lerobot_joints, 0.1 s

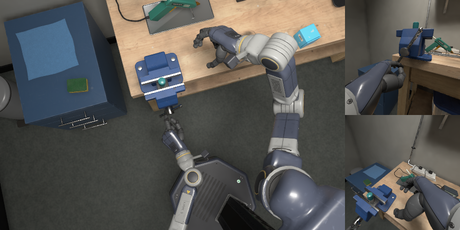R joints 80 65 -31 103 64 -102 36, 427 -455 1139, 26 34 -90, 84 -55 3, 55, tips 15 12 124, 24 82 125, 6 82 125, -10 40 66, -21 39 59. L joints -18 25 -66 71 -53 -44 130, 413 -266 834, 30 -73 -62, -92 -4 -40, 0, tips 33 -78 94, 29 -107 122, 5 -40 64, -10 -37 59, -22 -38 55. Torso joints 580. Camera 372 -176 1899, 6 -10 -99, -87 -49 -1
{"right_j1.pos": 80.0, "right_j2.pos": 65.0, "right_j3.pos": -31.5, "right_j4.pos": 102.6, "right_j5.pos": 64.3, "right_j6.pos": -102.3, "right_j7.pos": 35.8, "right_grip.pos": 57, "right_thumb_x.pos": 15.0, "right_thumb_y.pos": 11.8, "right_thumb_z.pos": 124.1, "right_index_x.pos": 24.0, "right_index_y.pos": 81.7, "right_index_z.pos": 125.4, "right_middle_x.pos": 6.2, "right_middle_y.pos": 81.7, "right_middle_z.pos": 125.2, "right_ring_x.pos": -10.1, "right_ring_y.pos": 40.4, "right_ring_z.pos": 65.8, "right_little_x.pos": -21.0, "right_little_y.pos": 38.7, "right_little_z.pos": 59.4, "left_j1.pos": -18.5, "left_j2.pos": 25.5, "left_j3.pos": -66.1, "left_j4.pos": 71.2, "left_j5.pos": -53.3, "left_j6.pos": -43.5, "left_j7.pos": 130.0, "left_grip.pos": 0, "left_thumb_x.pos": 33.1, "left_thumb_y.pos": -77.8, "left_thumb_z.pos": 94.4, "left_index_x.pos": 29.1, "left_index_y.pos": -106.6, "left_index_z.pos": 122.4, "left_middle_x.pos": 5.3, "left_middle_y.pos": -40.0, "left_middle_z.pos": 63.9, "left_ring_x.pos": -10.1, "left_ring_y.pos": -37.4, "left_ring_z.pos": 58.9, "left_little_x.pos": -22.2, "left_little_y.pos": -37.8, "left_little_z.pos": 55.1, "t1.pos": 580.2}

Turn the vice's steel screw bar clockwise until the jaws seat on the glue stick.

{"right_j1.pos": 79.8, "right_j2.pos": 65.0, "right_j3.pos": -31.6, "right_j4.pos": 102.6, "right_j5.pos": 64.2, "right_j6.pos": -102.3, "right_j7.pos": 35.8, "right_grip.pos": 57, "right_thumb_x.pos": 15.2, "right_thumb_y.pos": 12.5, "right_thumb_z.pos": 124.1, "right_index_x.pos": 24.0, "right_index_y.pos": 81.9, "right_index_z.pos": 125.4, "right_middle_x.pos": 6.2, "right_middle_y.pos": 81.8, "right_middle_z.pos": 125.2, "right_ring_x.pos": -10.2, "right_ring_y.pos": 40.5, "right_ring_z.pos": 65.4, "right_little_x.pos": -20.7, "right_little_y.pos": 38.7, "right_little_z.pos": 59.3, "left_j1.pos": -13.3, "left_j2.pos": 24.8, "left_j3.pos": -66.0, "left_j4.pos": 75.2, "left_j5.pos": -49.9, "left_j6.pos": -41.3, "left_j7.pos": 124.0, "left_grip.pos": 0, "left_thumb_x.pos": 33.2, "left_thumb_y.pos": -78.3, "left_thumb_z.pos": 95.0, "left_index_x.pos": 28.7, "left_index_y.pos": -109.8, "left_index_z.pos": 121.2, "left_middle_x.pos": 5.4, "left_middle_y.pos": -40.0, "left_middle_z.pos": 63.8, "left_ring_x.pos": -10.1, "left_ring_y.pos": -37.5, "left_ring_z.pos": 58.8, "left_little_x.pos": -22.1, "left_little_y.pos": -37.8, "left_little_z.pos": 54.9, "t1.pos": 580.4}
